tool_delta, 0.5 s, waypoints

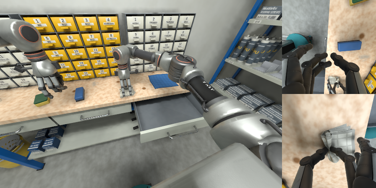R -112 415 548, 1 100 0, 24 0 -97, 1, tips 0 -10 145, 23 81 144, 0 8 147, -23 80 144. L -408 292 375, -1 100 0, -24 0 97, 7, tips 0 13 145, 23 -51 147, 0 -11 147, -23 2 139. Base. Camera 1303, 0 66 75, 100 0 0

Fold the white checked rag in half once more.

R500495488500500500528t500486500i500522485m500514499r500522486 L500500500500500500501t500499499i500500500m500500500r500499500 B500500500
